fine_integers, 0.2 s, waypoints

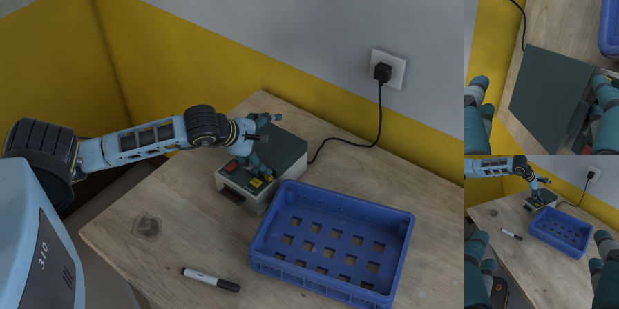R 404 -55 366, 2 89 -45, 99 4 14, 112, tips 19 -66 131, 19 66 131, -19 66 131, -19 -66 131. L 424 518 135, 59 40 -71, -29 -72 -64, 112, tips 19 63 132, 19 -66 131, -19 -66 131, -19 66 131. Camera 390 -312 963, -4 70 -72, 99 -4 -9
40352,-5457,36597,-14650,-16689,-10526,11170,1858,-6584,13116,1857,6568,13122,-1857,6568,13122,-1857,-6568,13122,42420,51809,13485,-23793,6440,-6670,11170,1944,6286,13217,1857,-6606,13105,-1857,-6605,13106,-1857,6593,13099

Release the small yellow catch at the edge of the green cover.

40499,-5327,36557,-14656,-16698,-10511,11170,1858,-6583,13117,1857,6567,13123,-1857,6567,13123,-1857,-6567,13123,43040,51371,12919,-23357,8727,-7110,11170,1858,6612,13103,1857,-6616,13100,-1857,-6616,13100,-1857,6658,13079
